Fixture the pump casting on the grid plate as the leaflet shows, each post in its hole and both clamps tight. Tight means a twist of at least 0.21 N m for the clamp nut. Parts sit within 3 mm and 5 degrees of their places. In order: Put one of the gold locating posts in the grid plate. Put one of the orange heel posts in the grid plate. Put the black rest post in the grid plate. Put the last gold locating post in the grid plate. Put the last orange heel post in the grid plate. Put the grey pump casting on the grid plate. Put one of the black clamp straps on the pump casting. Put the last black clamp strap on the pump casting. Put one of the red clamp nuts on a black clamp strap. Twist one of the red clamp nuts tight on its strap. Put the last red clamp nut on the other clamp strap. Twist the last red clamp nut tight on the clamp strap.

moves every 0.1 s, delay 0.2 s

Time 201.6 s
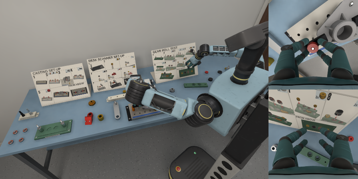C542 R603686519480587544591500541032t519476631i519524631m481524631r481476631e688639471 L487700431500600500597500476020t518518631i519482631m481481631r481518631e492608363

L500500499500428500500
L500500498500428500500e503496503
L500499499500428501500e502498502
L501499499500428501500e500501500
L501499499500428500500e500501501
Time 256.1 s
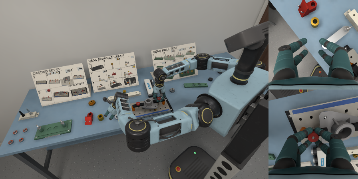C542 R526700439500600500400500496004t519492632i519511631m481511632r481489632e600640461 L442690401455586522545500589030t518523631i519477631m481477632r481523631e492621319

R502499500500563501500t499522486i500467478m500466476r500534476
R502498499500571501500m500468477
R502498499500575501500t499519488i500470479
R502498499499576501500
R502498499499576501500
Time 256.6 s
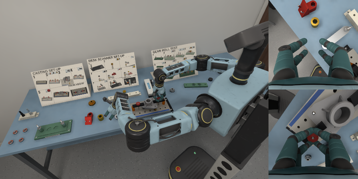C542 R526700439500600501414499550000t520496629i519506630m481505630r481494630e600642460 L442690401455586522545500589030t518523631i519477631m481477632r481523631e492621319

R502498499499576501500t498518489
R501498498500576501500
R501498498500577500500
R501498498500577501500
R501498499500577501500e498509496
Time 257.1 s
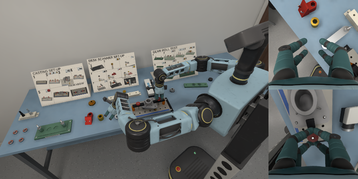C542 R527700439500600500508500600000t520496629i519506630m481505630r481494630e601643460 L442690401455586522545500589030t518523631i519477631m481477632r481523631e492621319

R501498499500576501500
R501498499500576501500
R500498499500576501500
R500498499500576501500
R500498499500576501500
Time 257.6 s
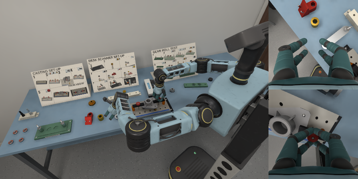C542 R527700439500600500590500544000t520496629i519506630m481505630r481494630e601646459 L442690401455586522545500589030t518523631i519477631m481477632r481523631e492621319

R500498500500577501500
R500497500500577500500e499510494
R501497500500577500500
R501498500500576500500
R501498500500576501500
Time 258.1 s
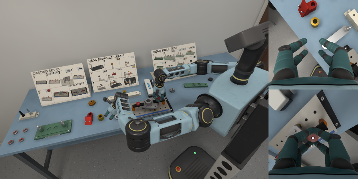C542 R527700439500600500584500446000t520496629i519506630m481505630r481494630e601649458 L442690401455586522545500589030t518523631i519477631m481477632r481523631e492621319

R501497500500576501500
R501497500500577501500
R501497500500577500500
R502497501500576500500
R502497500500576500500e498511490
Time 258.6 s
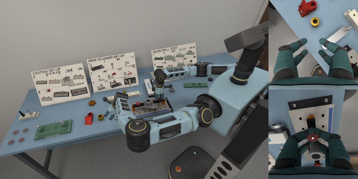C542 R526700439499600500498500400000t520496629i519506630m481505630r481494630e601654456 L442690401455586522545500589030t518523631i519477631m481477632r481523631e492621319

R502497500500572500500
R502497500500554500500
hold
R502497500500514501500
hold
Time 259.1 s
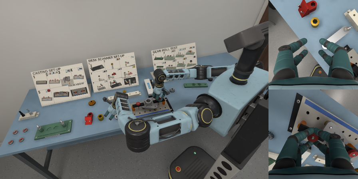C542 R526700439500600501419500441000t520496629i519506630m481505630r481494630e601658453 L442690401455586522545500589030t518523631i519477631m481477632r481523631e492621319

hold
hold
R502497500500499500500t499518489m500469478r500531478
Rt499511494i500479487m500478486r500522486
R502497500500498500500t499497499i500496497m500497496r500504496
R502497500500497500500t499487502i500510501m500511500r500490500
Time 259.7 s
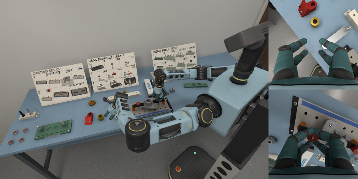C542 R526700439499600500415500447000t520496629i519506630m481505630r481494630e601659453 L442690401455586522545500589030t518523631i519477631m481477632r481523631e492621319

R503497500500496500500t499487502i500512501m500513501r500488501
R502497500500492500500t499488503i500513502m500513502r500488502
R502499499500474500500t499494501r500492501
R501500499500453500500t499499500i500502500m500502500r500498500
R501500500500436500500i500499500m500499500
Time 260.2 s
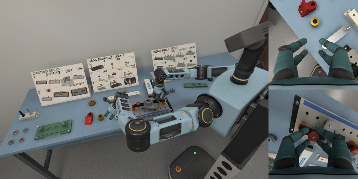C542 R526699439499600500419500441021t519481631i519518631m481518631r481482631e601658453 L442690401455586522545500589030t518523631i519477631m481477632r481523631e492620319

R502500500500428499500i500498500r500502500
R502499500500425500500t500501500
R502499500501424500500r500501500
R502499499501424500500
R502499500501424500500e498491503
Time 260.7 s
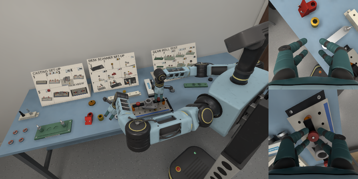C542 R526700439500600500491500400021t518482631i519518631m481518631r481482631e601654456 L442690401455586522545500589030t518523631i519477631m481477632r481523631e492620319

R502499500500424499500
R502499500500423499500
R501499500500423500500
R501500500500423500500
R501499500500424500500
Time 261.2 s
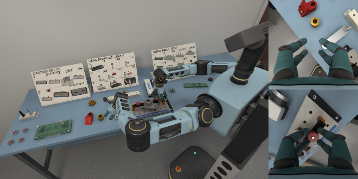C542 R526700439500600500574500433020t518482631i519518631m481518631r481482631e601650458 L442690401455586522545500589030t518523631i519477631m481477632r481523631e492620319

R502499500501424500500
R502499499500424500500
R502499499500424500500e499495501
R502499499500424500500
R501499500500423500500
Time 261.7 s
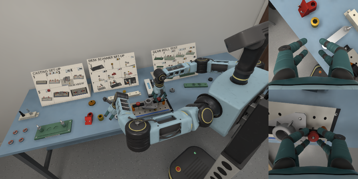C542 R526700439500600501596500529020t518482631i519518631m481518631r481482631e601646459 L442690401455586522545500589030t518523631i519477631m481477632r481523631e492620319

R501499500500423500500
R501499500500423500500
R502499500500424500500
R502500500500424500500
R502499500500424500500
